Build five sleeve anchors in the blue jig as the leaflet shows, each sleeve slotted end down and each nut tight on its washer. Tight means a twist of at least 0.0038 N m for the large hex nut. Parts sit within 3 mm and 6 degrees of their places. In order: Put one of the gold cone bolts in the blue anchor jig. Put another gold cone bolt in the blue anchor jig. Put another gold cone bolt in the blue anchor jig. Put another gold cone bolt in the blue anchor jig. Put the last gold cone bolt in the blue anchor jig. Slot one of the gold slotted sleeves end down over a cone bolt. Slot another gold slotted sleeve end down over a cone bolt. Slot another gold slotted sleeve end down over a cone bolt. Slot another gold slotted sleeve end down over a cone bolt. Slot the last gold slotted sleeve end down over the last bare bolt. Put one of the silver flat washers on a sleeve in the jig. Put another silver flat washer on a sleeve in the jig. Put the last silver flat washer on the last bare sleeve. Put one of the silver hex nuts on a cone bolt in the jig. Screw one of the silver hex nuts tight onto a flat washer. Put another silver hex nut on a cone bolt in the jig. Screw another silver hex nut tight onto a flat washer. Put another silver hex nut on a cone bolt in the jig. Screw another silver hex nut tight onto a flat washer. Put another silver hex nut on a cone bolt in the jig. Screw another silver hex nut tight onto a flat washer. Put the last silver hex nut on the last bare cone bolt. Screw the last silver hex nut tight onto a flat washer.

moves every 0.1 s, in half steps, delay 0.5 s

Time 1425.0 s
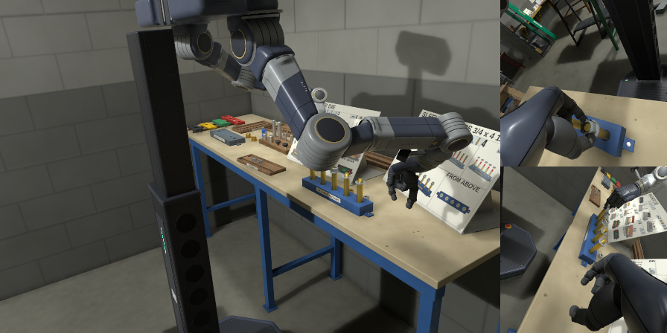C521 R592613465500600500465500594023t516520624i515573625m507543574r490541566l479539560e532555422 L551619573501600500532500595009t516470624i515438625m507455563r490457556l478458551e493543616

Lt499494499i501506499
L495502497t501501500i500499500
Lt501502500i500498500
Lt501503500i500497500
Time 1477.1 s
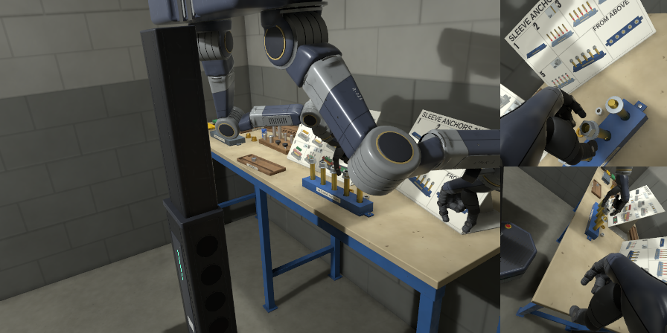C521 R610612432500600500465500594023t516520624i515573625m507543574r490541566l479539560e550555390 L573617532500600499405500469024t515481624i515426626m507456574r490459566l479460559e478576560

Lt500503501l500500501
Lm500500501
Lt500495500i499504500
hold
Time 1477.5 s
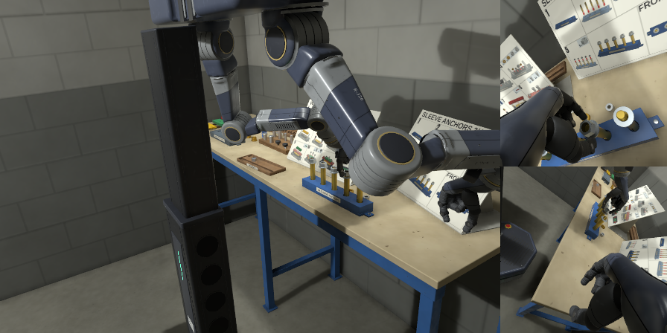C521 R611613433500600500465500594023t516520624i515573625m507543574r490541566l479539560e550555390 L573617532500600500422500438017t515476624i515432625m507456573r490459565l479460559e483577554

Lt500494500i500504500
Lt500496500i500505500
Lt500496500i500505500
Lt500501500i500501500
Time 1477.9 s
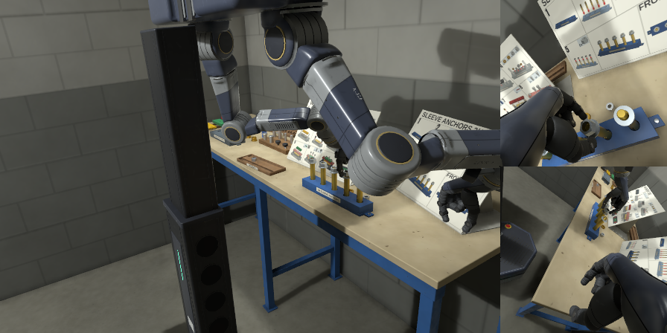C521 R610612432500600500465500594023t516520624i515573625m507543574r490541566l479539560e550555390 L573617532500600500421500438019t515477624i516430625m506456574r490459566l479461559e483577554

Lt500496499i501504499m500500499r500500499
Lt501491497i502508497m500500497r500500497l500500497
Lt501488497i502511497l501500497
Li501510497m500500497r500500497
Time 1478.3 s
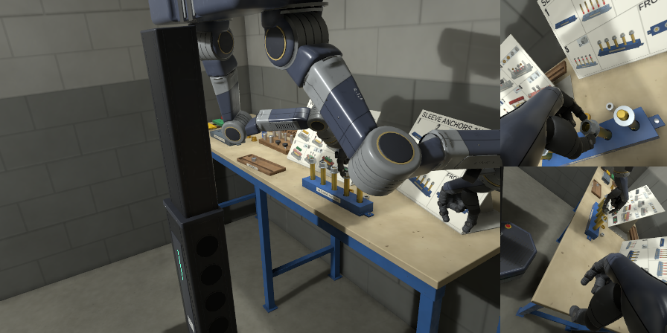C521 R611612433500600500465500594023t516520624i515573625m507543574r490541566l479539560e550555390 L573617532500600501421500438011t515471624i515434625m506456574r490459566l479461560e483577554

L496500501500510500500m500500497r500500497l501499498
L496500501500528500500i501511497m500500497l500500498e479500509
L496500501500548500500m500500497r500500497l500500498
L496500501500562500500m500500497l500500498e467492532
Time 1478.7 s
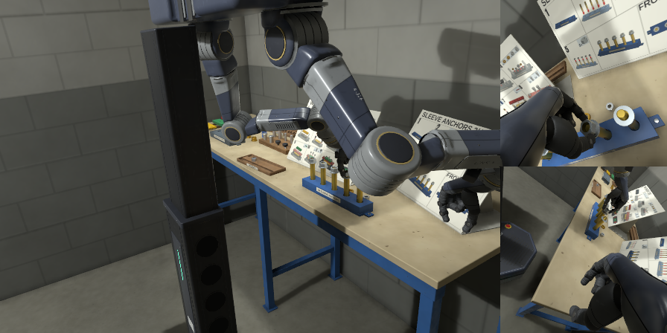C521 R611612432500600500465500594023t516520624i515573625m507543574r490541566l479539560e550555390 L573617532499600501421500438010t515471624i516436625m506456573r490459565l479461559e484577554

L496500501498574500500m500500497r500499497l500499498
L496502501498582500500e496458589
L496502501498584500500t501489497m500500497r500499497l500499498
L496502501498586500500
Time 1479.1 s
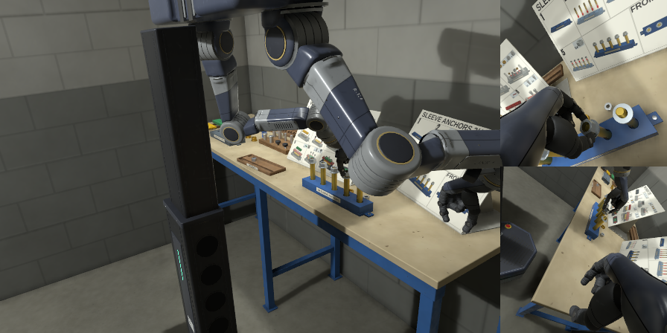C521 R611612432500600500465500594023t516520624i515573625m507543574r490541566l479539560e550555390 L573617532499600501416500446009t515470624i515436625m506456569r490459562l479460555e481577555

L496502501498586500500
L496502501499582502500m500499499r500499499l500499499
L499502502500578502500
L499502502500578500500
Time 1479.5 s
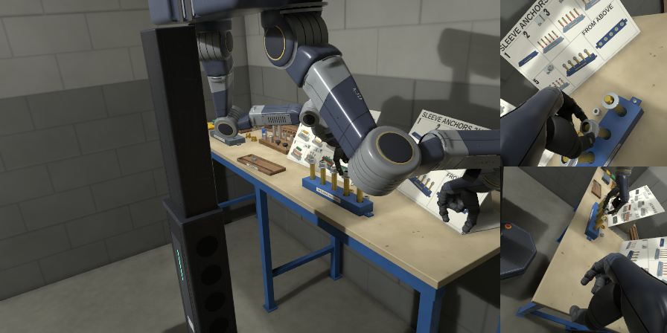C521 R610612432500600500465500594023t516520624i515573625m507543574r490541566l479539560e550555390 L573617532500600501400500499009t515470624i515436625m506456566r490459559l479460553e477573568

L498502500498578500500
L498500499499582502500
L498500499499586502500
L498502499498588500500
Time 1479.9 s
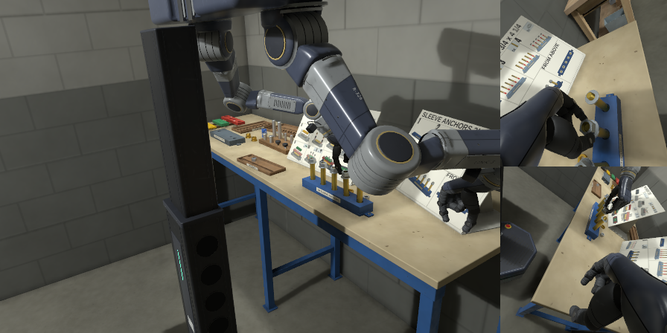C521 R611612433500600500465501594023t516520624i515573625m507543574r490541566l479539560e550555390 L572618532499600501419499559009t515470624i515436625m506456563r490458557l478459551e487555588

L495502497498588500500e585478460
L495500497500586502500
L498500499500582502500
L498500499500572502500
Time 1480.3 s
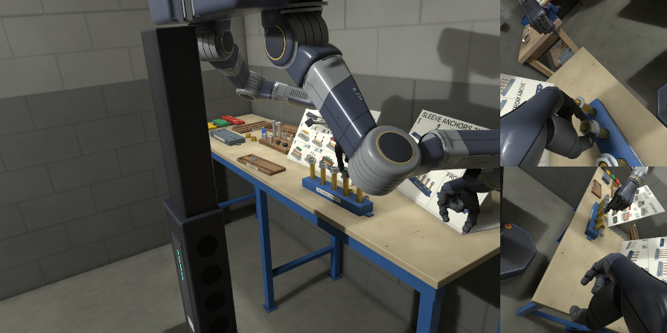C521 R610612432500600500465500594023t516520624i515573625m507543574r490541566l479539560e550555390 L573618533500600501475499597009t515470624i515436625m506455563r490458556l478458551e503547587

L496500499500562502500
L496500499500552502500e547482454
L496500499500540502500t501493498i501507498
L496500499500522500500t500498500i500502500
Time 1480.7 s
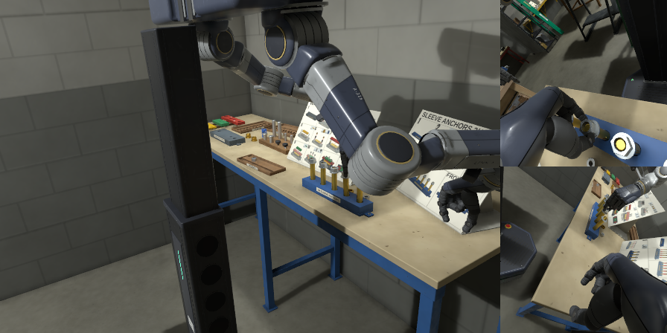C521 R611612433500600500465501594023t516520624i515573625m507543574r490541566l479539560e550555390 L573618532500600501532499595009t515469624i515436625m506455563r490458556l478458551e516544581

L496500499502508500500t500501500i500499500
Lt500502500i500498500
Lt500503500i500497500
Lt500505500i500496500m500500501
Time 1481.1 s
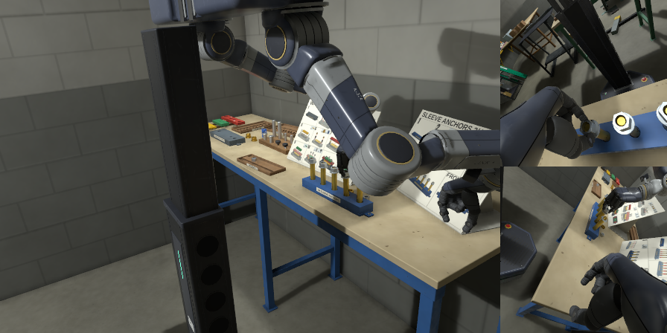C521 R611613432500600500465500594023t516520624i515573625m507543574r490541566l479539560e550555390 L573618532500600500574500567009t515469624i515436625m506455563r490458556l478458551e529539569

Lt500509500i500492500m500501505r500501504l500500503
Lm500502507l500502505
Lm500501508r500503504l501503505
Lm500500506r500501505l501502504
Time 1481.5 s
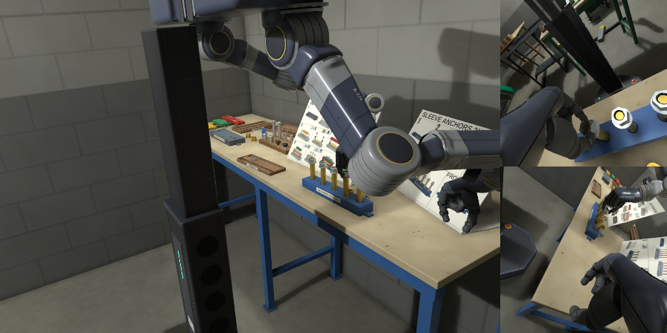C521 R611612433500600500465500594023t516520624i515573625m507543574r490541566l479539560e550555390 L573618532500600501579500562012t515472624i515434625m506455563r490458556l478458551e530539568

L496498501500494500500l500500502
L496498501500470500500m500500502r500499503l500500502
L496498501500444500500r500500502l500500502
L496500501500426498500r500500502e443518554
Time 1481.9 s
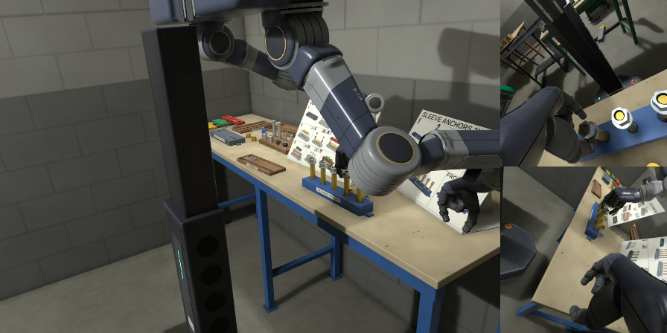C521 R611612432500600500465500594023t516520624i515573625m507543574r490541566l479539560e550555390 L573618532500600501579500562023t515479624i515427625m506456567r490459559l478459554e530539568

L496500501500414498500
L496498501500408498500e418526554
L498498500500404498500
L498500500500402500500e413522539
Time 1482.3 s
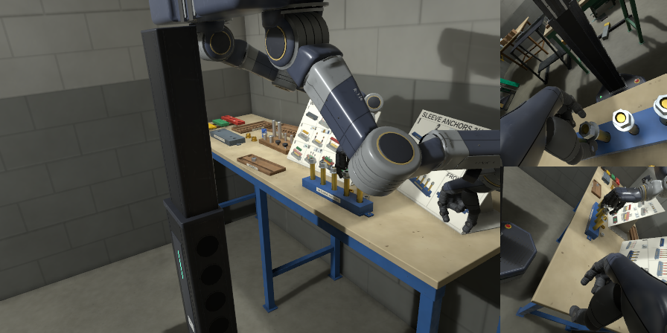C521 R611613432500600500465500594023t516520624i515573625m507543574r490541566l479539560e550555390 L573618532499600501568500573025t515481624i515425625m506457574r490460564l478461558e525541573

L498500499500404500500
L496498499500410498500
L496498499500416498500e434534499
L498498499500420500500
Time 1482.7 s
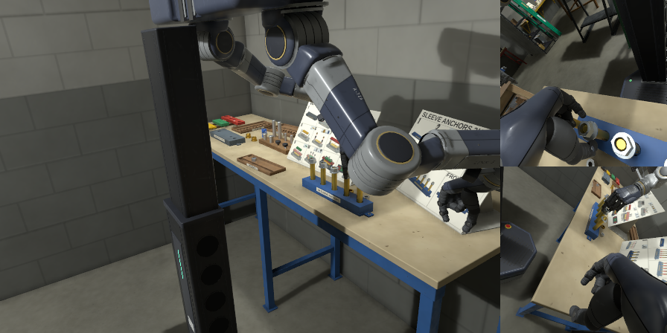C521 R611612433500600500465500594023t516520624i515573625m507543574r490541566l479539560e550555390 L573618532500600501517499599025t515481624i515425625m506457574r490460566l478461559e512545583

L498500499500420500500e449556465
L498500500500420500500
L499500502502416500500
L499500502502410500500
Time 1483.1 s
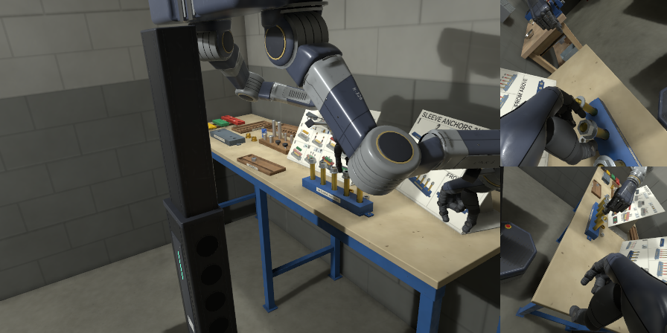C521 R610612433500600500465500594023t516520624i515573625m507543574r490541566l479539560e550555390 L572618532499600501447499585025t515481624i515425625m506457574r490460566l478461559e495549590

L499500502502406500500
L499502502502404501500t500497500i500503500e506550394
L496504501502412501500
L495504503502426501500t500498500i500502500
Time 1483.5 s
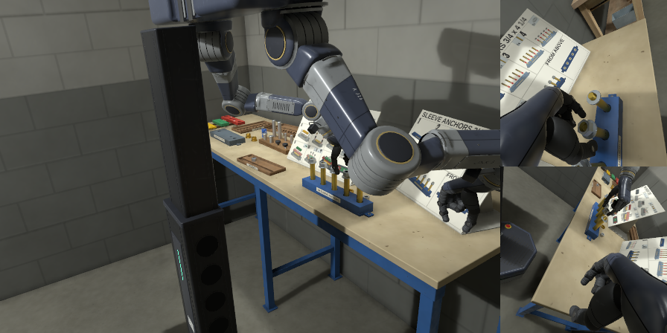C521 R611612433500600500465500594023t516520624i515573625m507543574r490541566l479539560e550555390 L573618532499600500405499532025t515481624i515425625m506457574r490460566l478461559e479566577

L495502503502454501500t500498500i500503500
L494502501t501493499i501507499m500500498r500500498l500500499
Lt500499500i500501500m500500501r500501500l501500500
Lm500500501r500500501
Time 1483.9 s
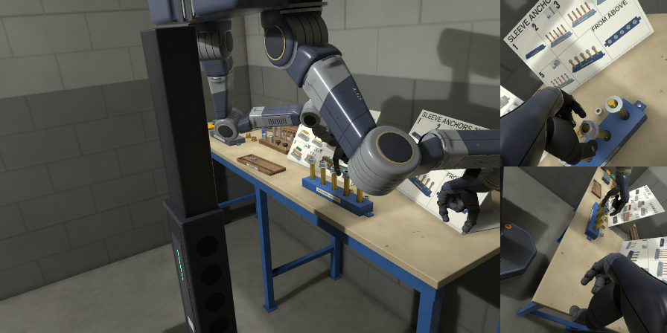C521 R610612432500600500465500594023t516520624i515573625m507543574r490541566l479539560e550555390 L573617532500600499404500470024t515481624i515426625m506457574r490460566l478461559e477576559

L496500501500500500500r500500501l500500501
hold
Lt500496500i500505500
Lt500495500
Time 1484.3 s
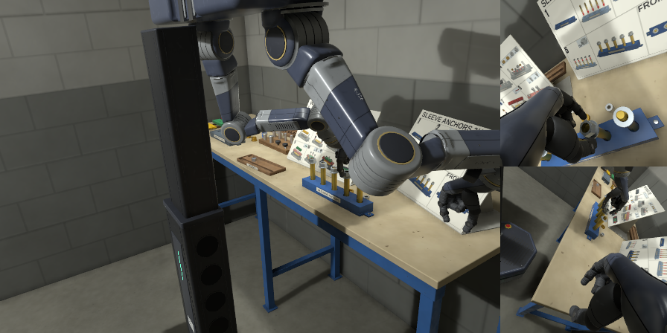C521 R611613433500600500465501594023t516520624i515573625m507543574r490541566l479539560e550555390 L573617532500600500421500438016t515475624i516432625m506457573r490460565l478461559e483578553

Li500505500
Lt500496500i500505500
Lt500497500i500505500
Lt500496500i500501500
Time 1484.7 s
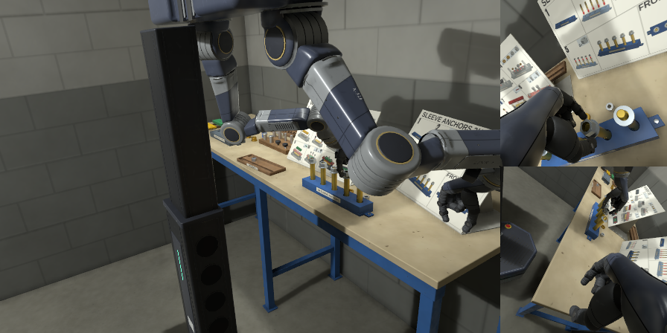C521 R610612432500600500465500594023t516520624i515573625m507543574r490541566l479539560e550555390 L573618532500600500421500438019t515477624i515429625m506457574r490460566l479461560e483578553

L496500499500508500500t500497499i500504499
L496502499500526500500t501493498i501508497m500500498r500500498l500500498e481500508
L496502501500546500500t501490497i502513496m500500497r500500497l501500497
L497500503500562500500m500500497r500500497
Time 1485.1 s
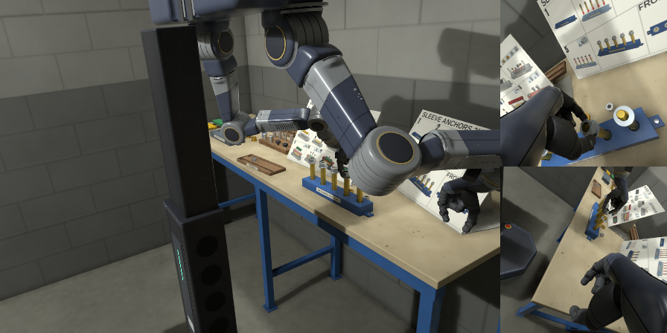C521 R611612433500600500465500594023t516520624i515573625m507543574r490541566l479539560e550555390 L573618532500600500421500438011t515472624i515435626m507457574r490460566l479461560e483578553

L496500501500572500500t501489497m500500497r500500497l501499497e477482551
L496500501500580500500m500500497r500500497
L496500501498584500500i501510497m500500497r500500497l500500498
L496502501499586502500m500500497r500500497l500500498
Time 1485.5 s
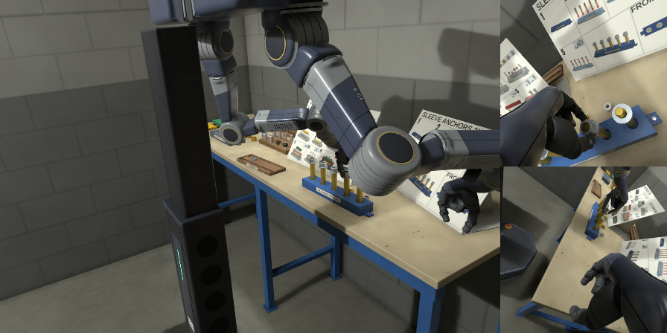C521 R611613432500600500465500594023t516520624i515573625m507543574r490541566l479539560e550555390 L573618532500600500416500446010t515471624i515436625m507457574r490460566l478461559e481578554

L496502501499586502500
L497500503498584500500m500500497r500499497l500499498
L499502502498582500500
L498502500498582500500i502511497m500500497l500499498
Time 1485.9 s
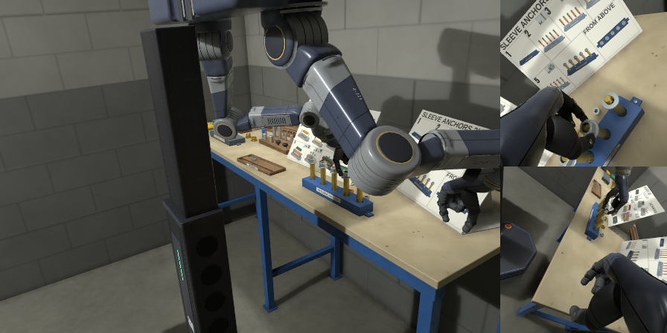C521 R610612432500600500465500594023t516520624i515573625m507543574r490541566l479539560e550555390 L573618532500600501400500497009t515471624i516437625m507456570r490460562l479460555e476574565

L498500500500584500500
L498500499500586500500m500499498r499499499l500499499
L498500499499586502500
L498500499499586502500
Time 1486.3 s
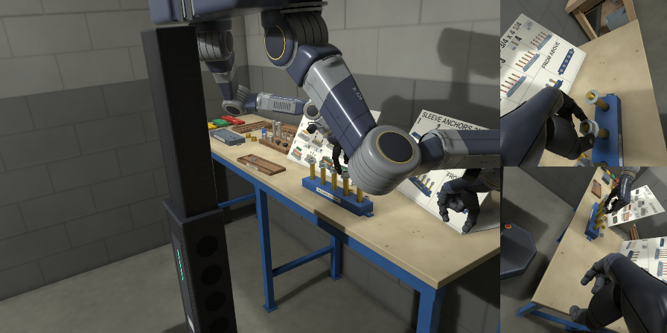C521 R611612433500600500465500594023t516520624i515573625m507543574r490541566l479539560e550555390 L572618532499600501419499558009t515470624i515437625m507456567r490460559l479460553e485557586

L498500499499588502500r500498499e587474461
L496500499500586502500
L498500499500580500500
L498500499500572502500e569476445
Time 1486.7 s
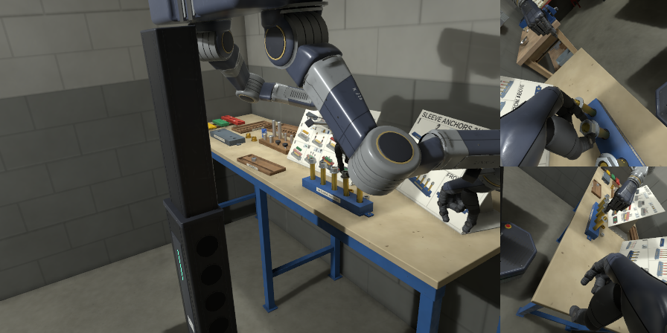C521 R611612432500600500465500594023t516520624i515573625m507543574r490541566l479539560e550555390 L572618532500600501477499597009t515470624i516437625m507456563r490459557l478458551e503549586

L496500499500562502500
L496500499500552502500
L498500499500538500500t501494498i501507498
L498500499500520500500t500499500i500502500
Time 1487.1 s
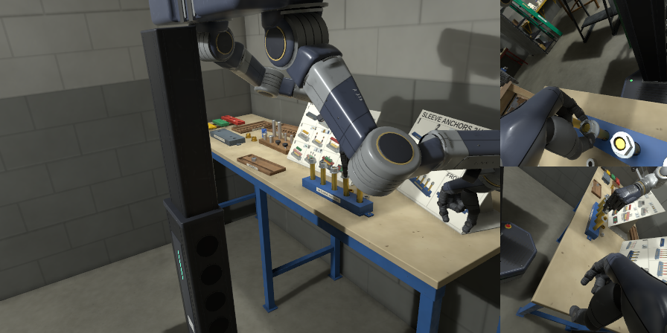C521 R611613433500600500465500594023t516520624i515573625m507543574r490541566l479539560e550555390 L573618533500600500540499592009t515470624i516437625m507455563r490457556l478458551e520544577

L496500499t500501500i500499500
Lt500502500i500497500
Lt500503500i500496500
Lt500505500i500494500m500500501r500501501l500500501
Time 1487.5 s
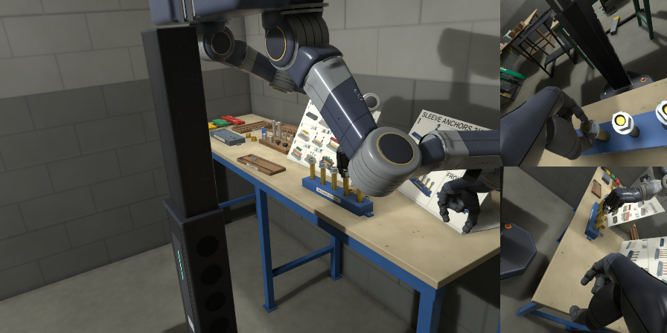C521 R611612432500600500465500594023t516520624i515573625m507543574r490541566l479539560e550555390 L573618533500600500573500569009t515470624i516437625m507455563r490457556l478458551e527541570

Lt500508500i500492500m500501505r500502504l500502503
Lm500502507r500501503l501503504
Lm500501507r500501506l500501504
Lm499500506l500500502
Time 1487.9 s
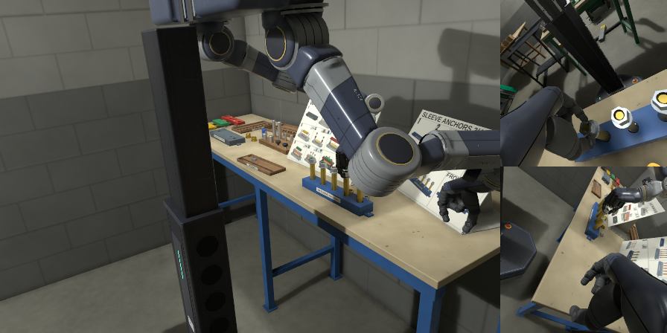C521 R611612433500600500465500594023t516520624i515573625m507543574r490541566l479539560e550555390 L573618532500600500578500562012t515472624i515435625m507455563r490457556l478458551e529540568

L496498501500492500500l500500502
L496498501502468500500i499499500r500500502e482502521
L496498501502444500500m500500501r500500502l500500502
L496498501500424500500r500500502
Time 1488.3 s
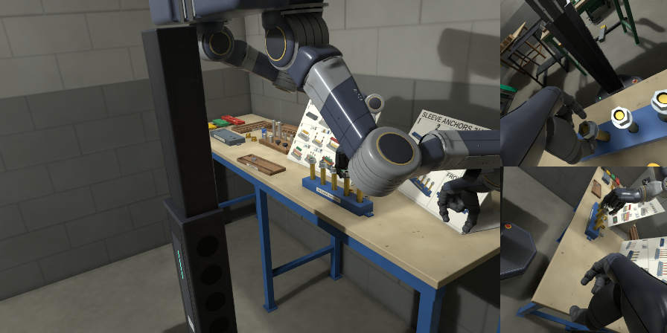C521 R611612432500600500465500594023t516520624i515573625m507543574r490541566l479539560e550555390 L573618532500600500578500562023t515479624i515427625m507457568r490459559l478460554e529540568

L496498501500412498500l500500502e425526559
L496498501500408498500r500501501
L496498501500406498500l501501501e412528547
L498498500500402498500
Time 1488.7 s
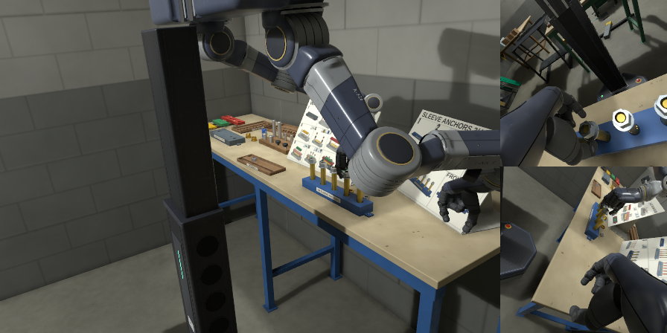C521 R611612432500600500465500594023t516520624i515573625m507543574r490541566l479539560e550555390 L573618532500600501571500570025t515481624i515425625m506457573r490459563l478460557e527541570

L498500500500404500500e419518529
L496500499500412500500
L496498499500420498500
L498498499500424498500
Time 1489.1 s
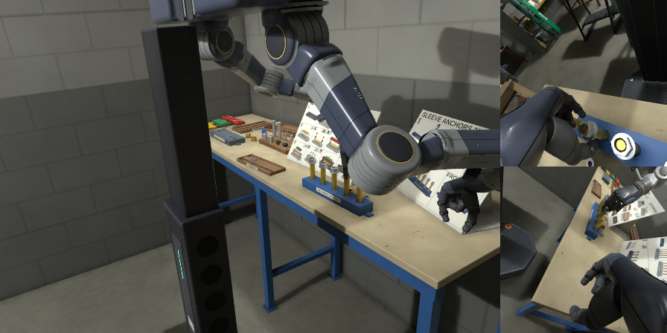C521 R611612433500600500465500594023t516520624i515573625m507543574r490541566l479539560e550554390 L572618532499600501515499599025t515481624i515425625m506457574r490459565l478460559e511546582

L498500499500424500500
L498500499500422500500
L500500500500416500500
L500498502502410500500
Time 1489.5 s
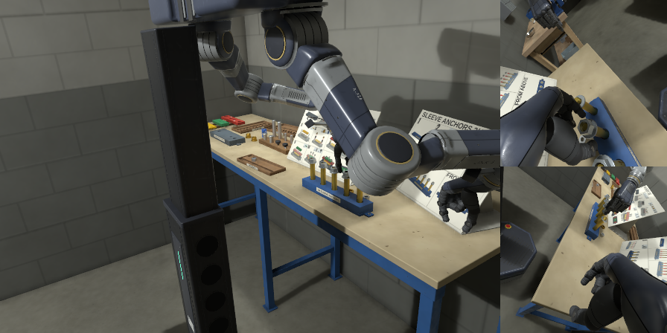C521 R610612433500600500465500594023t516520624i515573625m507543574r490541566l479539560e550555390 L572618532499600501446498584025t515481624i515425625m506457574r490460566l479461559e494550589

L499500502502406500500
L497502503502406500500t500499500i500502500
L495502503502412501500t500498500e524532418
L495504503503422503500t501494499i501507499m500500499r500500498l500500499
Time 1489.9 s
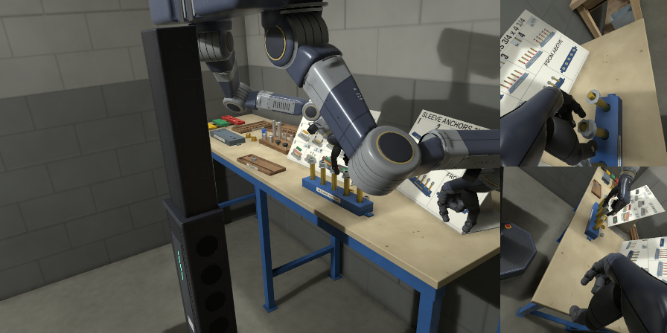C521 R611612433500600500465500594023t516520624i515573625m507543574r490541566l479539560e550555390 L572618532499600500409499541025t515481624i515425625m506457574r490460566l479461559e483560584

L495504503502450501500t500497500i500503500m500500501r500500501l500500501
Lt500498500i500503500m500499500r500499500l500499500
Lt500502501i500500501m500499501r500500501l500500501
Lt500500501i500502500
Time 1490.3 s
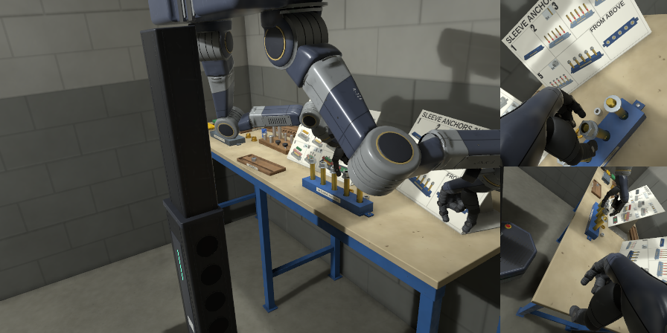C521 R610612432500600500465500594023t516520624i515573625m507543574r490541566l479539560e550555390 L573617532501600499404500472025t515481624i515425625m506457574r490460566l479461559e477576560

Li499500500
Li499500500
Lt500495500i500505500
L498498500500498500500t500495500
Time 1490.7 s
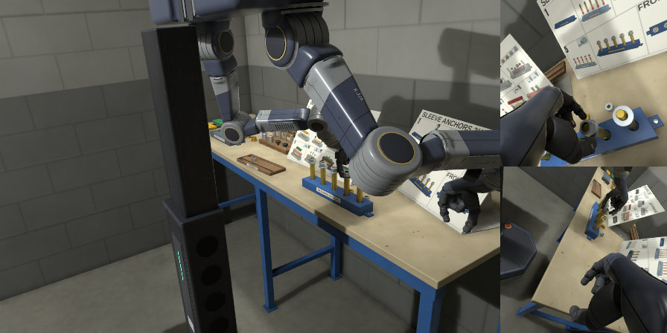C521 R611613433500600500465500594023t516520624i515573625m507543574r490541566l479539560e550555390 L573618532500600500421500438019t515477624i515429625m506457574r490460566l479461559e483577554

Lt500495500i501506500
Lt500495500i500506500
Lt500495500i500506500
Lt500499499i500502499
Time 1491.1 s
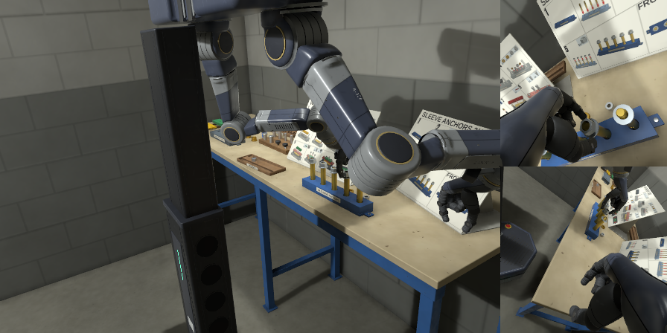C521 R610612432500600500465500594023t516520624i515573625m507543574r490541566l479539560e550555390 L573618532500600500421500439019t515477625i515429625m506456574r490460566l479461560e483577554

Lt500495498i501506498m500500499r500500499l500500499
Lt501490497i502510497m500500497r500500497l501500497
L499500502500508500500t501488497i502511497
L497500503500526500500m500500497r500500497l501499497
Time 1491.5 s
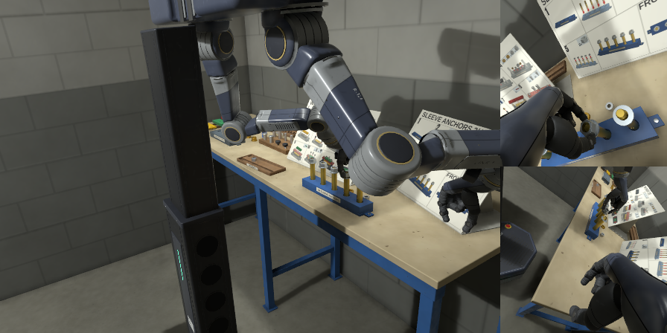C521 R611612433500600500465500594023t516520624i515573625m507543574r490541566l479539560e550555390 L573618532500600500422500438011t515472625i515435626m506456574r490460566l479461560e483577554

L496502501500544500500t501488497i501511497m500500497r500500497l501500497e468500512
L496502499500560500500m500500497r500500497l500500498
L496500501500572500500m500500497r500500497l500500498e476480555
L496500501498580500500
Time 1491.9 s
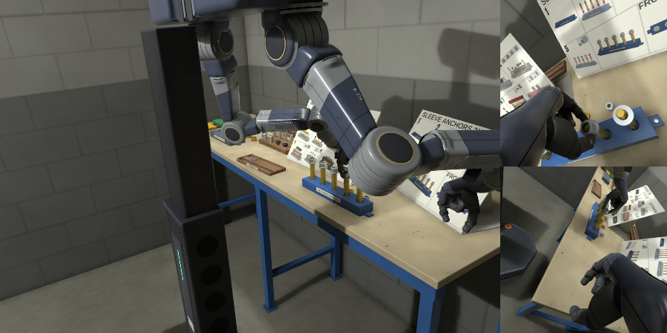C521 R611612432500600500465500594023t516520624i515573625m507543574r490541566l479539560e550555390 L573618532500600500421500439010t515471624i516437625m506456572r490460564l479461558e483577554

L496502501498584500500t501489497m500500497r500499497l500499498
L496502501498586500500
L496502501499586502500m500500497l500499498
L496502501499582502500m500500497r500499499
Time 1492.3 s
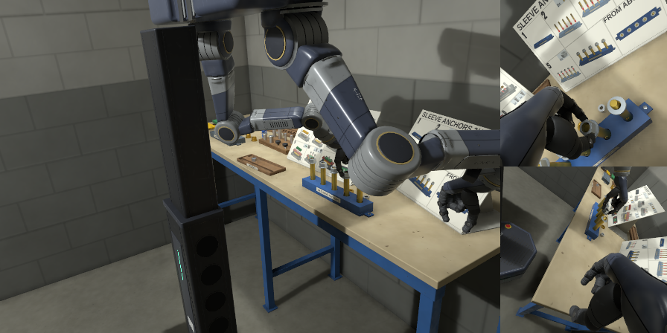C521 R610612432500600500465500594023t516520624i515573625m507543574r490541566l479539560e550555390 L573618532500600501402500479009t515471624i515437625m506456568r490460560l479461554e476576561

L496502501498578500500
L499502502498578500500
L498502500500578502500m500499499r499499499l500499499
L498502499500582502500
